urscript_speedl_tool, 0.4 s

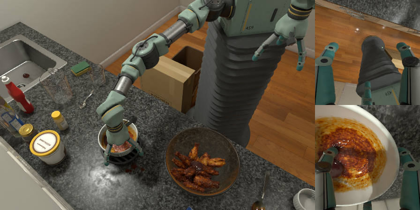R -172 841 447, 3 99 -10, 30 -11 -95, 142, tips 0 -83 146, 71 41 146, -71 41 146. L 410 514 636, 0 100 0, -99 0 -13, 142, tips 0 82 147, 71 -41 147, -71 -41 147. Camera 885, -2 77 63, 100 3 0

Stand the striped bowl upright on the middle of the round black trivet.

speedl(in_tool([0.000, 0.020, -0.048, 0.00, 0.00, 0.00]), a=5) # right
rq_move(0) # right
set_thumb([0.000, 0.000, 0.000]) # right
set_index([0.000, 0.000, 0.000]) # right
set_middle([0.000, 0.000, 0.000]) # right
speedl(in_tool([0.000, 0.000, 0.000, 0.00, 0.00, 0.00]), a=5) # left
rq_move(0) # left
set_thumb([0.000, 0.000, 0.000]) # left
set_index([0.000, 0.000, 0.000]) # left
set_middle([0.000, 0.000, 0.000]) # left
